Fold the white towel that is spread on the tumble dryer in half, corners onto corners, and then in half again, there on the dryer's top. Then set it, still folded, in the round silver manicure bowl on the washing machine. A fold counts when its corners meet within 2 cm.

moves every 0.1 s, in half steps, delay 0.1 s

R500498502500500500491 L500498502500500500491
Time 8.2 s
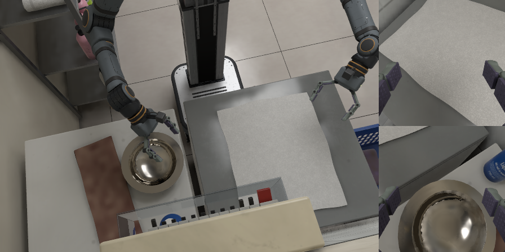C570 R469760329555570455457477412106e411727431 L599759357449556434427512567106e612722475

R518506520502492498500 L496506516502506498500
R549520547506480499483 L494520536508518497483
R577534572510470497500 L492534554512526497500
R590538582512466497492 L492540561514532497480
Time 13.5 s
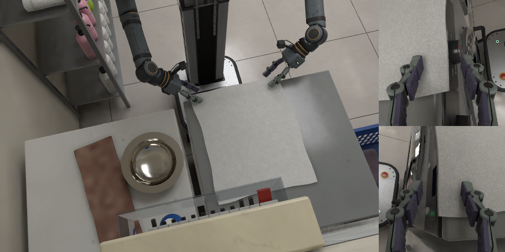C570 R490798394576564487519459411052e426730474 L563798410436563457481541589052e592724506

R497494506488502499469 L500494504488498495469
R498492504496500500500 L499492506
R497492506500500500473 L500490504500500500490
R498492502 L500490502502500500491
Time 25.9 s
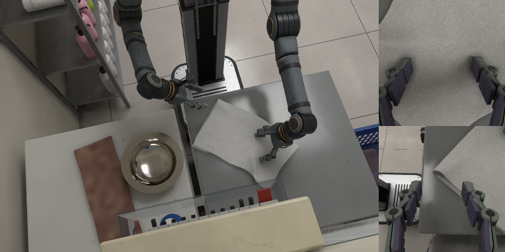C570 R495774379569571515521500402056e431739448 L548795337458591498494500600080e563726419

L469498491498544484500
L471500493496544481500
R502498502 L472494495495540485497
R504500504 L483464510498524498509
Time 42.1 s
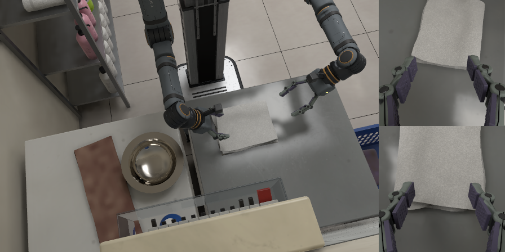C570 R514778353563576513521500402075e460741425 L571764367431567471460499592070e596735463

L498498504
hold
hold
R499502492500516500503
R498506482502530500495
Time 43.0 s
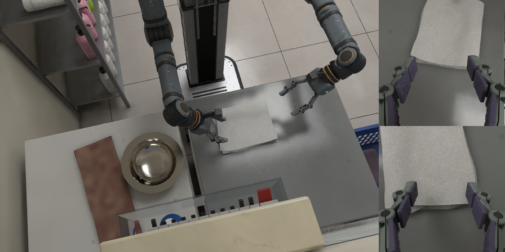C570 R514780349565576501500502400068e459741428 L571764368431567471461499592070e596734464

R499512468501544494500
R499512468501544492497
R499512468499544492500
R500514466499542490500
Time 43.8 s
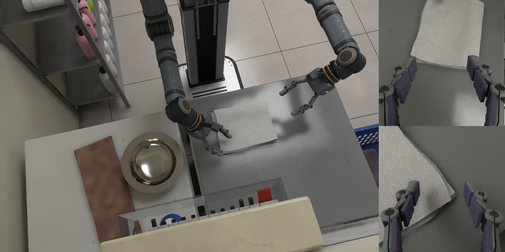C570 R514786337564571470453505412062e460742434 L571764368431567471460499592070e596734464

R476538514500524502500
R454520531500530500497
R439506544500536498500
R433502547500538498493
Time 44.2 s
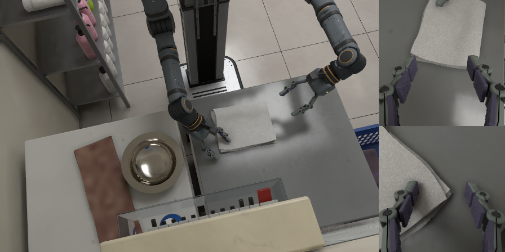C570 R511792338558571461440506420065e460743440 L571764367431567472461499592070e596734464

R431502547500538498500
R431504545502538500500
R431504545502538500500
R431502545502538500500
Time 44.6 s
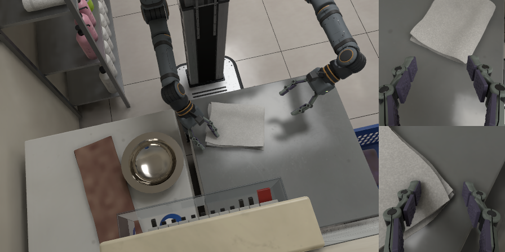C570 R499792346549570449423508436058e455742454 L571764368431567471461499592070e596734464

R431502545500538500500
R435502544500536500503
R454502531498526500500
R474502517
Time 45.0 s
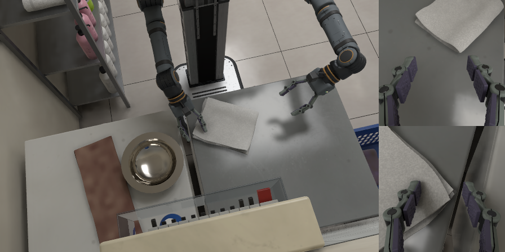C570 R488792353537570439411509456058e450740466 L571764368431567471461499592070e596734463

hold
R496502502500502502496
hold
hold
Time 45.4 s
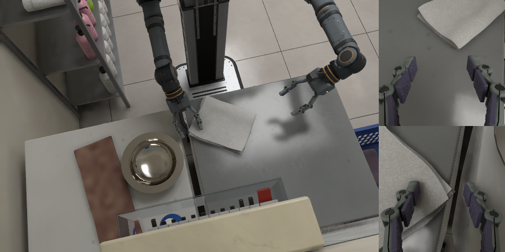C570 R485792355534570437408509461061e449738469 L571764368431567471460499592070e596734463

R498502502502498500506
hold
hold
R498502502500500502500
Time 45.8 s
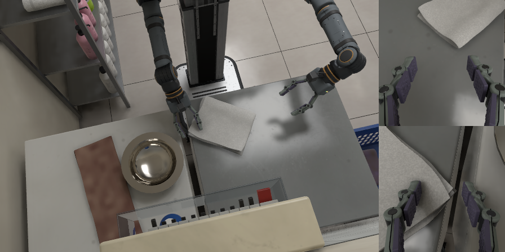C570 R485792355534570437408509461057e448738469 L571764368431567471460499592070e596734463

hold
hold
hold
R498506500507498491503
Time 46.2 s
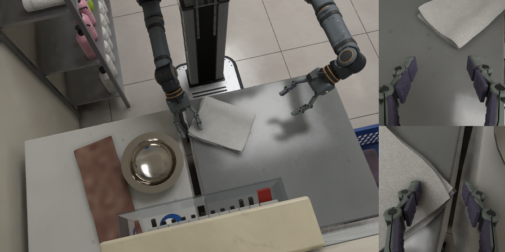C570 R485792355534570437408509461057e449738469 L571764368431567471460499592070e596734463

R496508500514496479497
R494510499517496470500
R494512499519496468495
R494512499519498468500
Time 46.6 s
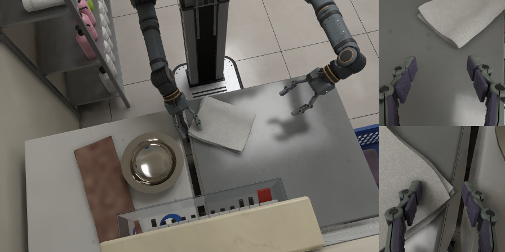C570 R485793355541570441410521461055e442739466 L571764368431567471460499592070e596734463

R494512499519500468500
R496512502519502468497
R494510501519502468490
R488502499512500477490
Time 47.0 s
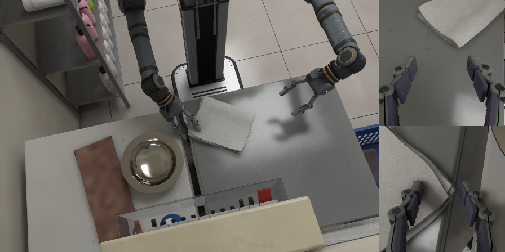C570 R484795355555566449417543465050e433738460 L571764368431567471460499592070e596734463

R480496496507498487490
R480492496501498492490
R482490496498500496490
R492488499498500498490
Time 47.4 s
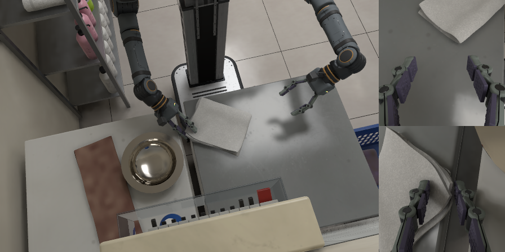C570 R482794354563562453422554468031e428737457 L571764368431567471460499592070e596734463

R498486502498500500490
R502488502498500500490
R502490502498500502491
R500494502500500502493
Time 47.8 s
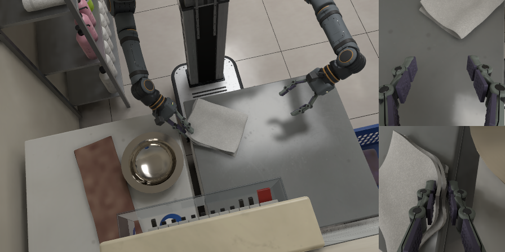C570 R481792354564561452423555467014e426736457 L571764367431567471461499592070e596734463

R500496502500500500494
R500498502500500500494
R500498500500500500495
R500498500500500500495
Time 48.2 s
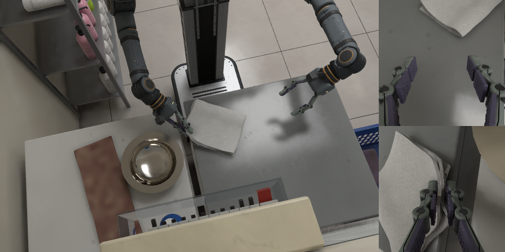C570 R481792354563561452423554467010e426736457 L571764368431567471460499592070e596734463

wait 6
R498500500
hold
hold
hold
R496506500500500502515
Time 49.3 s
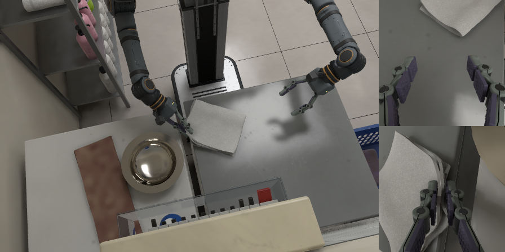C570 R481792353563561452422554467010e426736457 L571764368432567471460499592070e596734463

R494510499499500506518
R494512499497500512500
R498510502494500519525
R504506504489500525500
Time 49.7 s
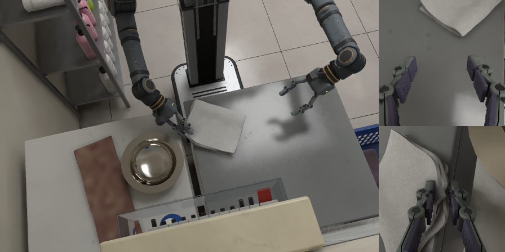C570 R481793353561563452421551467022e426736457 L571764368432567471460499592070e596734463

R509500507485500531516
R512496505485500533500
R514494505484498535512
R512496503484498535500
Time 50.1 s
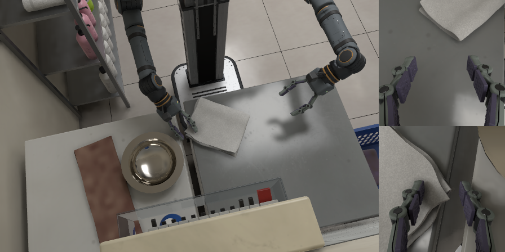C570 R482794354550568447414534463049e433738461 L571764368432567471460499592070e596734463

R512494503486498535500
R510482501499500530500
R506472499514500524500
R505472492524498517500
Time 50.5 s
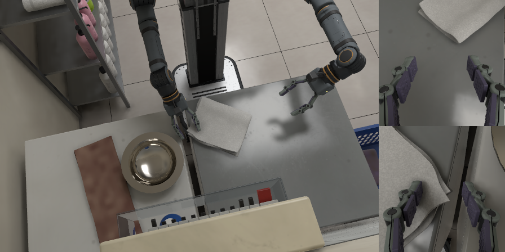C570 R484792354535574443409512461057e447740465 L571764368432567471460499592070e596734463

R503480488529494511500
R503490486531492509500
R503494486529492507500
R501496492522496504500
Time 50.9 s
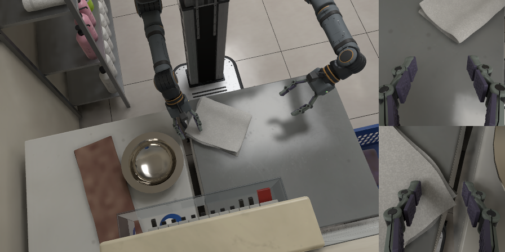C570 R485789352531584455409512460058e449742457 L571764367431567471460499592070e596734463

hold
hold
hold
hold
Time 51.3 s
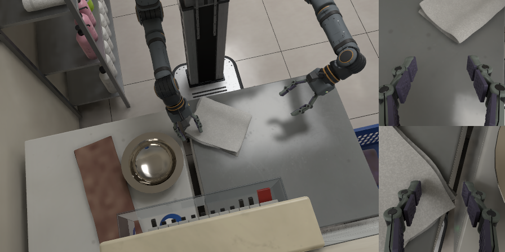C570 R485789351530588464410514460058e450743451 L571764367431567471460499592070e596734464

R498496502492486501500
R496496504486472501500
R493496505482462500500
R493500507480460500500
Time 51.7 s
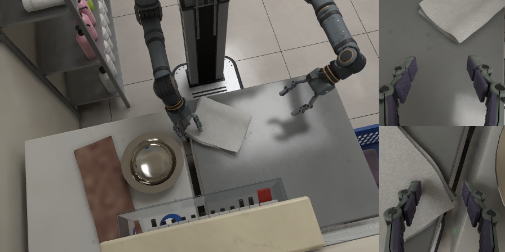C570 R485789351532587463413512453058e448742452 L571764367431567471460499592070e596734464

R493512505482468500500
R495526508486480499500
R494524521492500497500
R494514538496518496500
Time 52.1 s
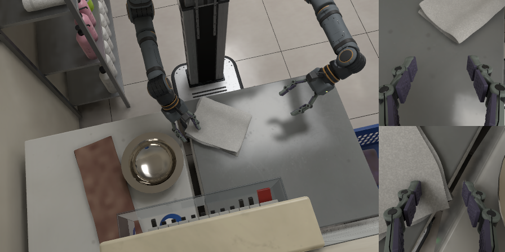C570 R484791352540583461424506435058e441741454 L571764368432567471460499592070e596734464

R493506552500528496500
R492504557500532496500
R492504557502534496500
R493504552502534498500
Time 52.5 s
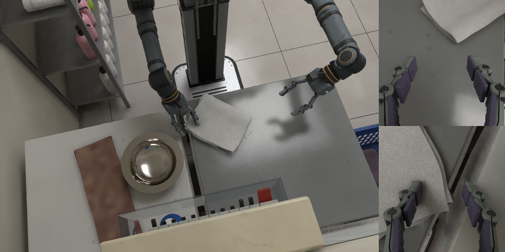C570 R483792359536582455416507446057e443739463 L571764368431567471461499592070e596734463

R494502536502524498500
hold
R497502508
hold
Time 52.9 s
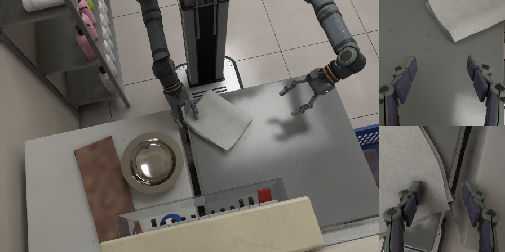C570 R482792366530581450409509459057e447737473 L571764368431567471461499592070e596734463

hold
R500506504505498488503
R498508504510496477496
R496512502515496469500
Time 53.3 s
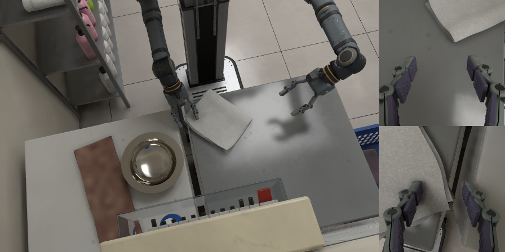C570 R482793366532581451409511459057e446737473 L571764367431567471461499592070e596734463

R494512499518496466492
R494512501520498464500
R496512500520500466500
R498514502522504466500
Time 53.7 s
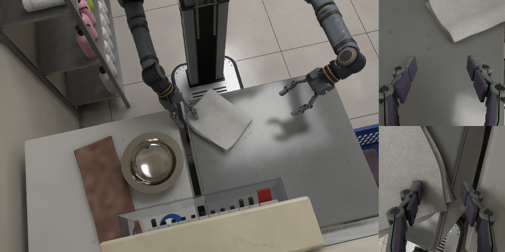C570 R482794366549577460415533459053e431736466 L571764368432567471460499592070e596734463

R496512502519506468481
R490504499513504475500
R482496496506502485468
R479492494501502492500
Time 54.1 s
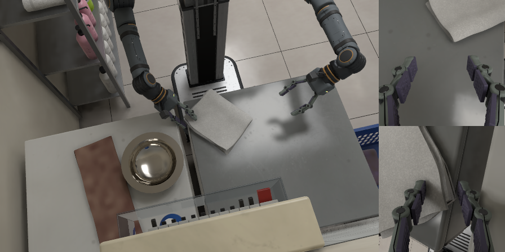C570 R482795366563570467422553466039e424734460 L571764368431567471460499592070e596734463

R480492496498502496490
R490492499498502500491
R498490502498500500491
R502488502498500502491
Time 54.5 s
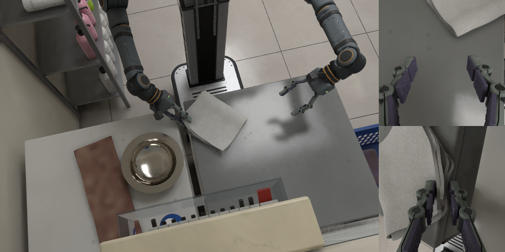C570 R479794365566567466425557467018e419732459 L571764367431567471460499592070e596735463

R502490502500500502492
R500492502500500502494
R500496502500500500494
R500498502500500500494
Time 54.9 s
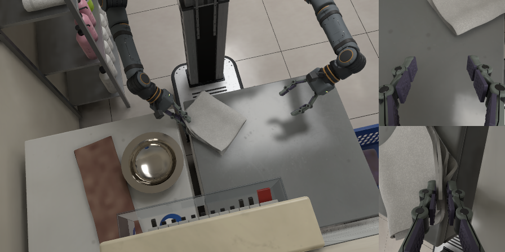C570 R479792365565568466424556466011e419732459 L571764368431567471460499592070e596734463

R500498502500500500495
R500498502500500500495
R498498502500500500495
R498500502
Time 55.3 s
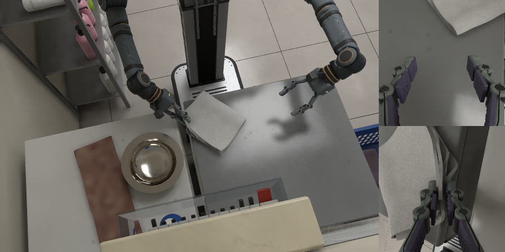C570 R479792365565568466424556466010e419732459 L571764368431567471460499592070e596734463

hold
hold
R509470489500486504500
R521440476501472508500
R528416467501464512500
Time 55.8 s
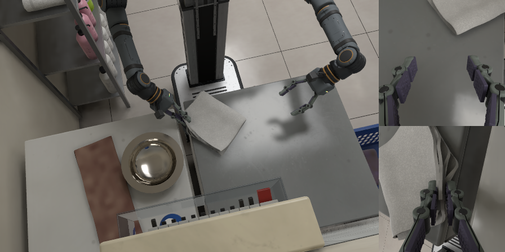C570 R480790364565569468425555463009e419732459 L571764368432567471460499592070e596734463

R530408463499462512500
R528404465497464514500
R526402464495466514500
R522398466493468513500
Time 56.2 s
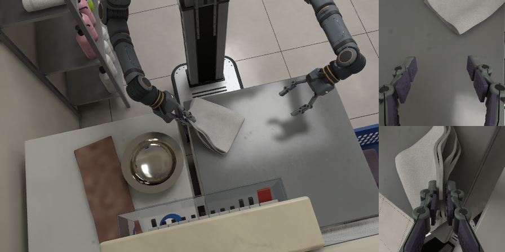C570 R485774357565574482430548447009e420734446 L571764367432567471460499592070e596734463

R518396464490470515500
R512394463490468517500
R506390462488468521500
R502388464486470521500
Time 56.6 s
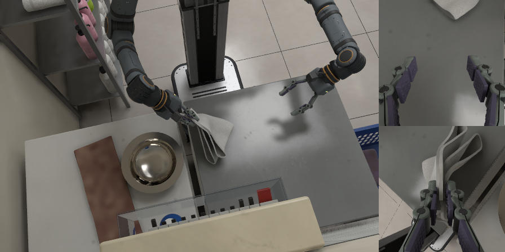C570 R488754350559580490438537431009e428736427 L571764367432567471460499592070e596734464

R498386464482472518500
R498386466476476514500
R496386465472478513500
R496386465469480511500
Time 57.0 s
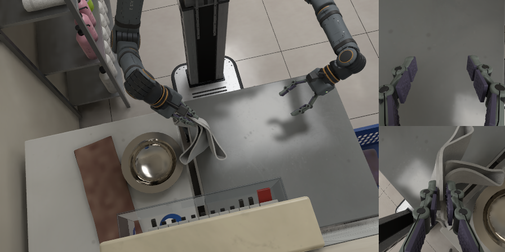C570 R488737344553584489446524420009e433734416 L571764367432567471460499592070e596734464

R495392467469482509500
R498424480479488506500
R499460492488494503500
hold
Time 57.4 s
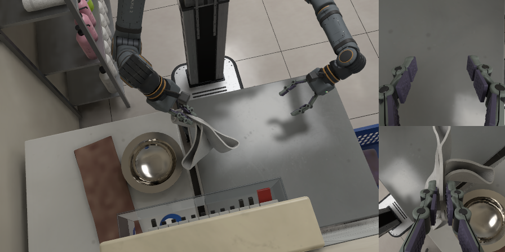C570 R487720339550584481453509412009e436728404 L571764367432567471460499592070e596734464

hold
R498498502
hold
hold
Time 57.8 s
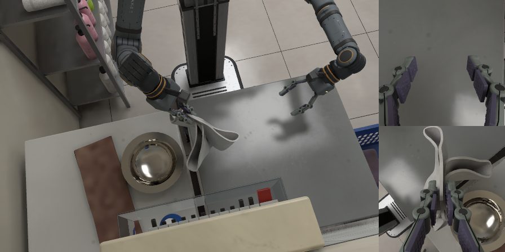C570 R487720339550584481453508412009e436728404 L571764368432567471460499592070e596734464

hold
hold
hold
hold
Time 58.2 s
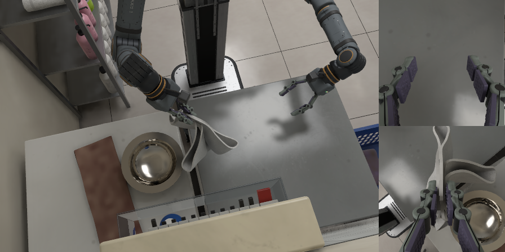C570 R487720339550584481453508412009e436728404 L571764367432567471460499592070e596734464

hold
hold
hold
hold
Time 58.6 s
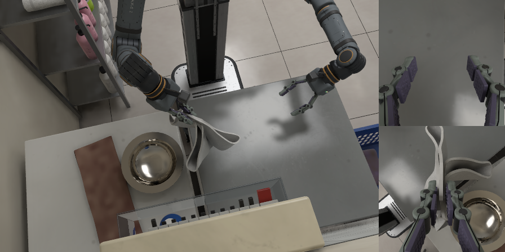C570 R487720339550584481453508412009e436728404 L571764367432567471460499592070e596734464

hold
hold
hold
hold
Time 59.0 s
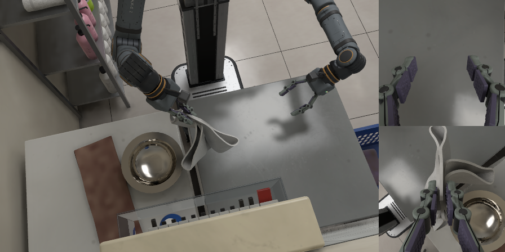C570 R487720339550584481453508412009e436728404 L571764367432567471460499592070e596734464

hold
hold
hold
hold
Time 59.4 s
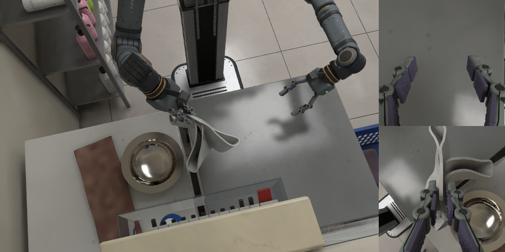C570 R487720339550584481453508412009e436728404 L571764367432567471460499592070e596734464

hold
hold
hold
hold
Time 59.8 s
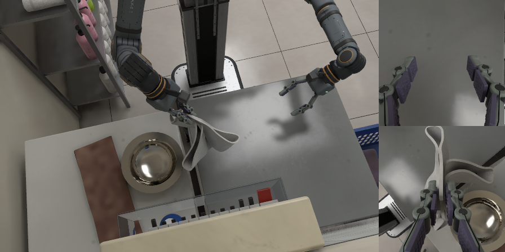C570 R487720339550584481453508412009e436728404 L571764367432567471460499592070e596734464

hold
hold
hold
hold
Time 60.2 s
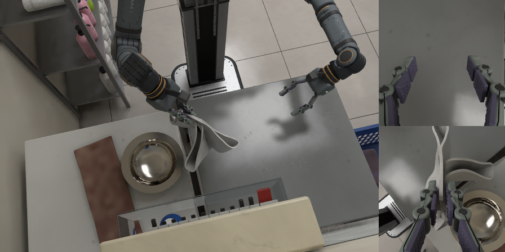C570 R487720339550584481453508412009e436728404 L571764367432567471460499592070e596734464

hold
hold
hold
hold
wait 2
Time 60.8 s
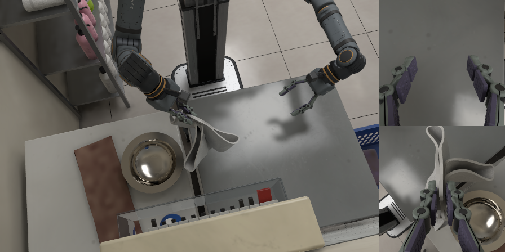C570 R487720339550584481453508412009e436728404 L571764367432567471460499592070e596734464

hold
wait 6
R481496504491488509500
R463494506482478518500
R449492507475472524500
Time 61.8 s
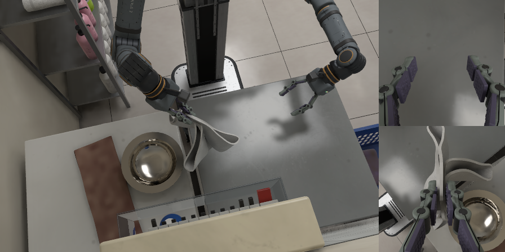C570 R486720339549585480456505410009e435728404 L571764367431567471460499592070e596734464

R445494506475470526500
R445494506477470526500
R447494507479470526500
R447494507481470528500
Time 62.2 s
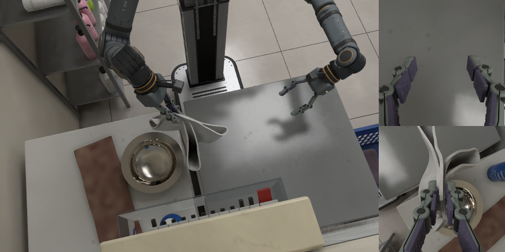C570 R477719339540588475473486405009e426725405 L571764368431567471461499592070e596734464

R447494507481470530500
R447494507481470530500
R445492506483470530500
R445492508485472533500
